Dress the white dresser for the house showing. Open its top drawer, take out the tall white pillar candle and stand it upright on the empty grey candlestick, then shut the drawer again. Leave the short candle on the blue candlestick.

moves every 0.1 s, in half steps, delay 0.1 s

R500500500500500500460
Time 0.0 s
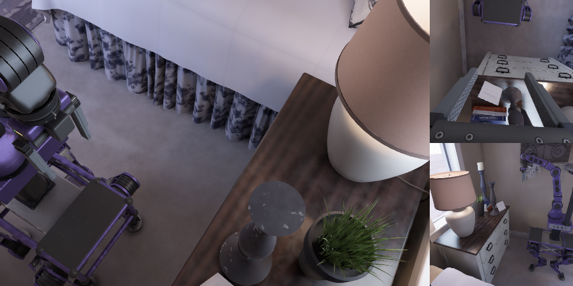C562 R442648320499600500550500586080e372621358

R510512507496496503460
R524528516491490505460
R540548528485486508461
R550562535480480510500
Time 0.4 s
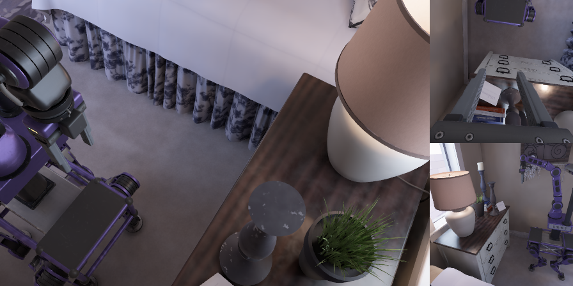C562 R447654324496600494544507589037e374621359

R558572541475478510500
R559574543473478510500
R559574543474476508500
R560574541475476506500
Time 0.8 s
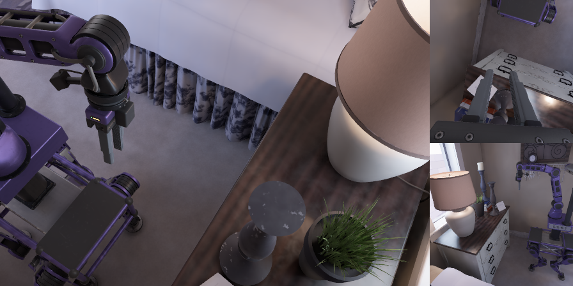C562 R458668332491597476529525592027e378622361

R557574542474476503500
R558576545474476503500
R558574545475476502500
R558574545474476499500
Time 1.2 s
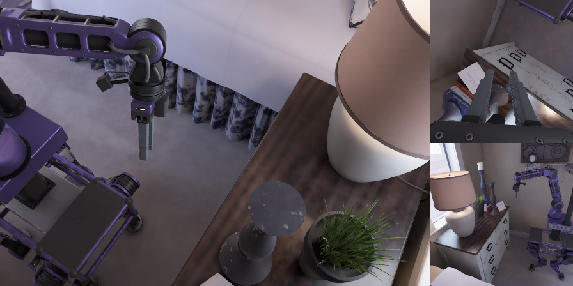C562 R471684341494590456511544589027e386624363

R556574546475476497500
R556576546475476497500
R558576547476476495500
R558576550477474493500
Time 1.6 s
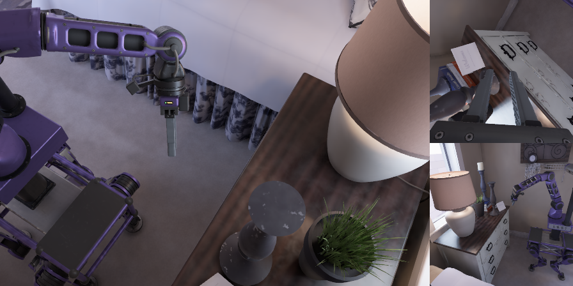C562 R483701351504580440496561579027e396629368

R555574548477474492500
R554576550476474491500
R556578551476472489500
R555578552478472490500
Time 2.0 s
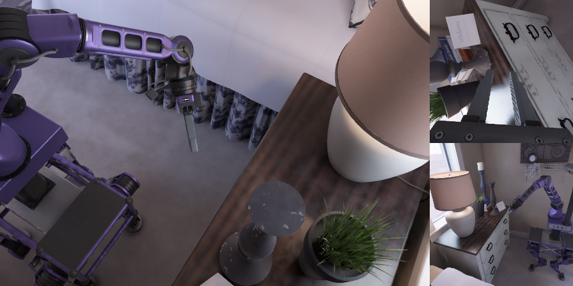C562 R496718362522567429486574565027e407636376

R553576551479472488500
R552576553480470486500
R552576553480470486500
R554576554482470487500
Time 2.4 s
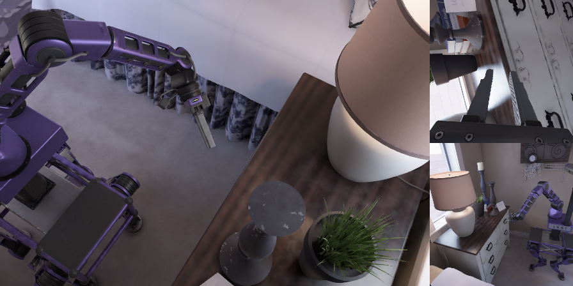C562 R507735374543552427480585549027e417646386

R552576553482470487500
R551576555483470485500
R551578555483468485500
R551576555484468486500e530582539
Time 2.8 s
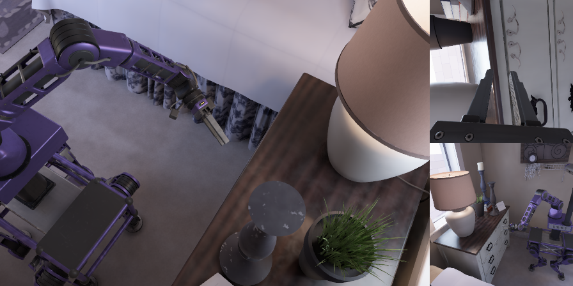C562 R519753386564537433480592532027e426661398

R551576555487468485500
R552578558487466485500
R551576557486466487500
R551576557488466488500
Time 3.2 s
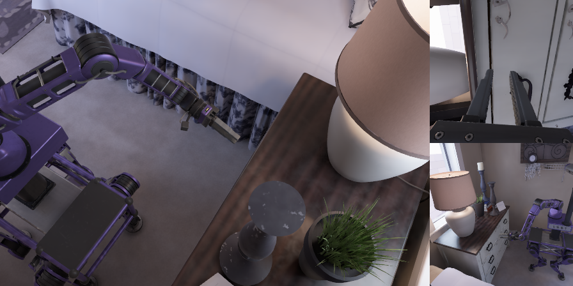C562 R530770398582524447483597518027e432681406

R551576555488466488500
R551578557490466489500
R544566547491470491500
R533548533494476493500
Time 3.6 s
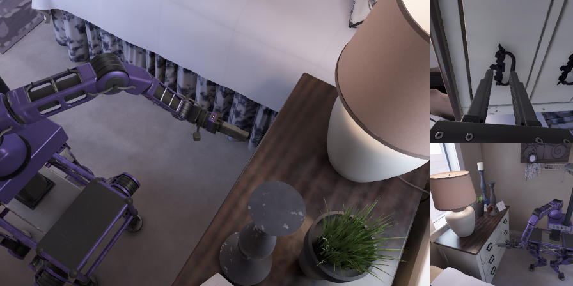C562 R540787411594514468488599506027e434704411

R519526520497486496500
R510508507498494499500
R504500500
hold
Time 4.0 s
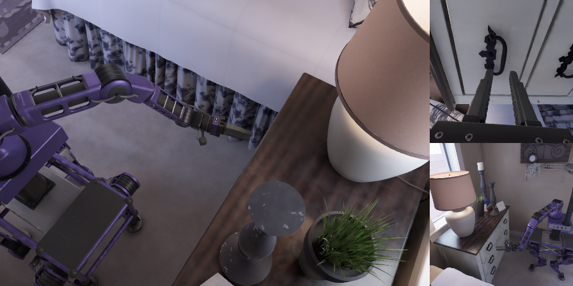C562 R544793415596511476489599503027e434715411

hold
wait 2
R501498498
hold
hold
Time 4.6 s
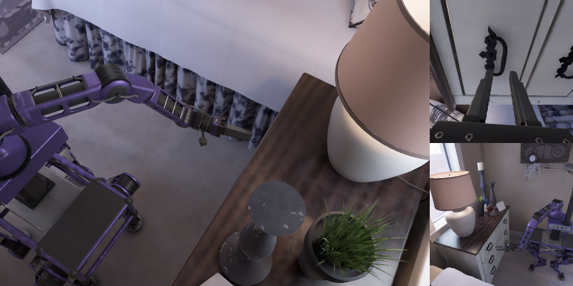C562 R544792414596511476489599503027e434715411

R503500499
R519504491
R536510484
R549510481
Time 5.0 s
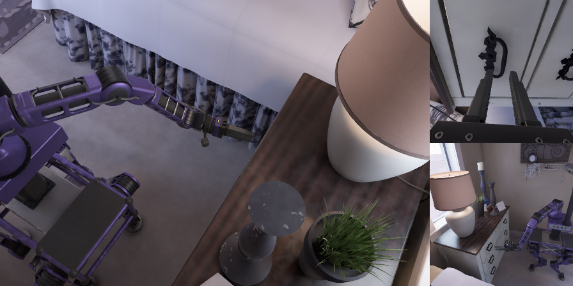C562 R547793413596511476489599503027e435716410

R553508481
R543506483
R530504492
R522502495
